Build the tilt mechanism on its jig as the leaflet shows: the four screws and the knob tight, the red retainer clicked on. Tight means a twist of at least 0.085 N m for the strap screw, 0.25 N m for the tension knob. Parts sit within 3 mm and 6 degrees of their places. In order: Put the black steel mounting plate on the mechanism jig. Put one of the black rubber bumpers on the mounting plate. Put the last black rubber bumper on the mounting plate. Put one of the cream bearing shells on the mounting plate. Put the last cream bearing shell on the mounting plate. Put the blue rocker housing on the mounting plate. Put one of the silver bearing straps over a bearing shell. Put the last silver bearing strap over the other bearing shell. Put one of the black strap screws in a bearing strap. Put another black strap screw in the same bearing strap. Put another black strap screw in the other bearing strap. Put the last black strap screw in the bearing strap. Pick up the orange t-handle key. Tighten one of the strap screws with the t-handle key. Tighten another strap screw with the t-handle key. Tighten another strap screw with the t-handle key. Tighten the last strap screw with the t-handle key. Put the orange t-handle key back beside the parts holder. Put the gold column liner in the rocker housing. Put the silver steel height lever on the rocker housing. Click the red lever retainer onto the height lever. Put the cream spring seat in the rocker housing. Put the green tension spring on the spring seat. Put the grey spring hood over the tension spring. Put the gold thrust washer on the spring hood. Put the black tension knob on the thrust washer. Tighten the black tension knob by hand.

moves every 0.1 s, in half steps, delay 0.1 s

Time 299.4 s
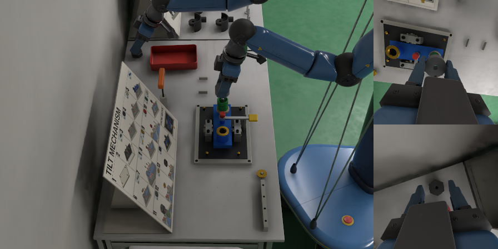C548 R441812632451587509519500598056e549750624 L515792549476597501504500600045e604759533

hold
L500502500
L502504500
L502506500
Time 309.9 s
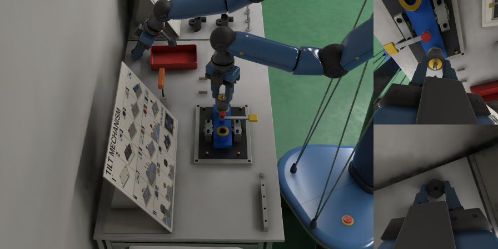C548 R441819631451587511521500598039e548749623 L516800549500600500416500554037e594752534

R519440479500488500500 L500486500
R538420460500478500500 L502470500
R559412436500464500500 L504456494500500502500
R571412419500452500500 L509452486500500504500
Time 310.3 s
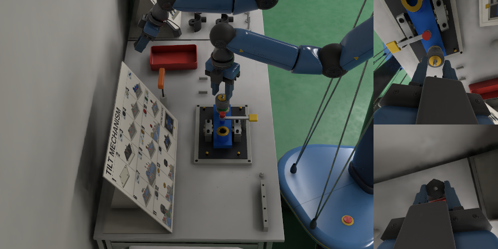C548 R449803623450586502505500600039e558757622 L516794548500600500416500554037e594751534

R580418411500444498500 L518468463499500512500
R582426409500438498500 L527490439501500520500
R582452407500434500500 L533516421501500524500
R582478405500434500500 L536536415501500524500
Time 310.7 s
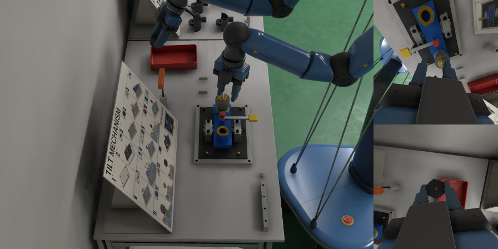C548 R467788603454587481460499592039e569763619 L522792537486599501417488554037e605760528

R582494407498434498500 L529538433499500520500
R582498409498434498500 L520528459499500514500
R580500409500434498500 L509516480
R580502409500434498500
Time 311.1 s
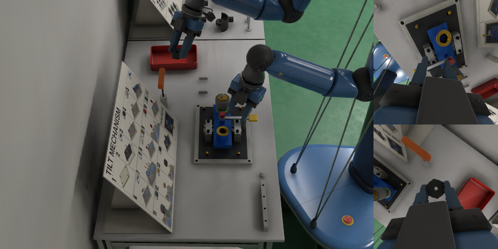C548 R485787583469587461421499562039e576766617 L526798526475597501418479554037e617766524

R582502407498434500500
R582500405498434500500
R584500405500436498500
R582500409500440498500 L502500500
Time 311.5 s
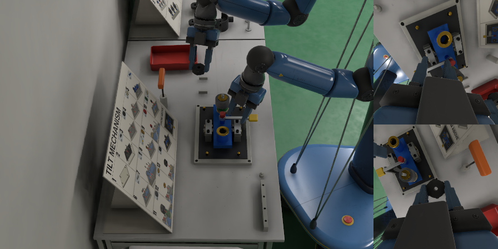C548 R503787563491587451401500517039e579767613 L526798526476597501418479554037e617766524

R571500421500450500500
R559502434498462500500
R538510458498478498500
R519518481500490500500
